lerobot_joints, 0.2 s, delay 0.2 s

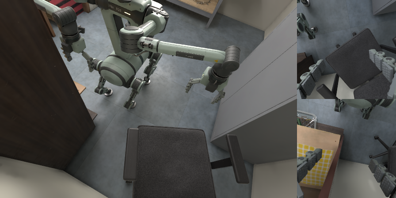R joints 104 24 -85 103 -77 97 -100, 476 -9 782, 3 0 -100, -1 100 0, 114. L joints 106 -1 76 93 68 100 84, 373 569 837, -8 3 -100, -3 100 3, 109. Torso joints 141. Camera 821 443 1373, -50 -11 -86, -44 89 14
{"right_j1.pos": 104.1, "right_j2.pos": 24.0, "right_j3.pos": -85.5, "right_j4.pos": 103.3, "right_j5.pos": -76.6, "right_j6.pos": 96.6, "right_j7.pos": -100.2, "right_grip.pos": 99, "left_j1.pos": 106.4, "left_j2.pos": -0.5, "left_j3.pos": 76.3, "left_j4.pos": 93.3, "left_j5.pos": 67.8, "left_j6.pos": 100.2, "left_j7.pos": 84.0, "left_grip.pos": 94, "t1.pos": 141.1}

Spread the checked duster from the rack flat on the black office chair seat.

{"right_j1.pos": 103.1, "right_j2.pos": 35.7, "right_j3.pos": -86.3, "right_j4.pos": 119.3, "right_j5.pos": -84.2, "right_j6.pos": 93.2, "right_j7.pos": -99.6, "right_grip.pos": 66, "left_j1.pos": 99.3, "left_j2.pos": -2.5, "left_j3.pos": 68.0, "left_j4.pos": 81.3, "left_j5.pos": 54.2, "left_j6.pos": 103.3, "left_j7.pos": 98.3, "left_grip.pos": 80, "t1.pos": 141.1}
